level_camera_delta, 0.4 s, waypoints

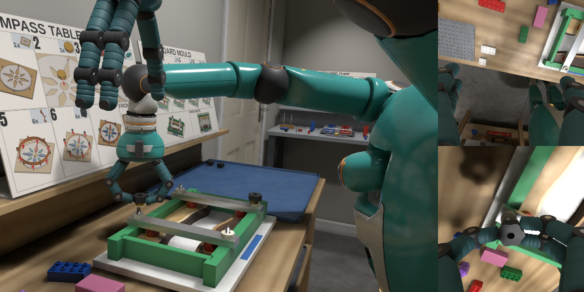R -144 253 673, 0 100 0, 99 0 15, 22, tips 0 -22 129, 12 18 130, -12 17 130. L -93 19 393, 0 100 0, 20 0 98, 126, tips 0 75 145, 12 -74 147, -12 -74 147. Base. Camera 1218, 1 19 98, 100 -5 0

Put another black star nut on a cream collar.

R498503500500500500485t500507497i500494497m500494497 L500500500 B500500500
